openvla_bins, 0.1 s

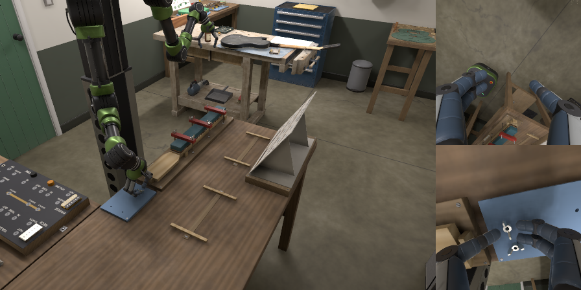R -320 190 1291, -2 82 57, -56 46 -68, 23, tips 0 -20 130, 12 20 131, -12 19 131. L -67 -660 2066, -2 82 57, 100 1 3, 71, tips 0 45 145, 12 -43 146, -12 -44 146. Base. Camera 1787, 2 -82 -57

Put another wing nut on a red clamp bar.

128 129 129 128 128 128 46 128 128 128 128 128 128 128 128 128 128 128 128 128 128 128 144 128 128 128 128 128 128 128 128 128 128 128 128
